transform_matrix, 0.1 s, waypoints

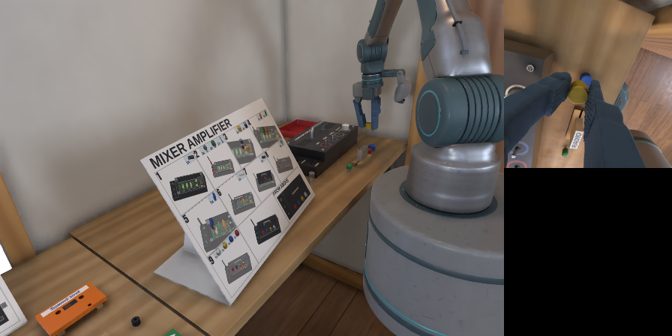R 335 -421 885, -10 1 -99, -99 0 10, 23. Base. Camera -46 691 1282, 58 -69 -43, -78 -62 -7
matrix: 0.003 -0.995 -0.102 0.335 -1.000 -0.004 0.010 -0.421 -0.010 0.102 -0.995 0.885; gripper: 0.023
base: 0.000 0.000 0.000

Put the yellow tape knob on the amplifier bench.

matrix: 0.023 -0.994 -0.104 0.316 -1.000 -0.023 0.001 -0.444 -0.004 0.104 -0.995 0.849; gripper: 0.000
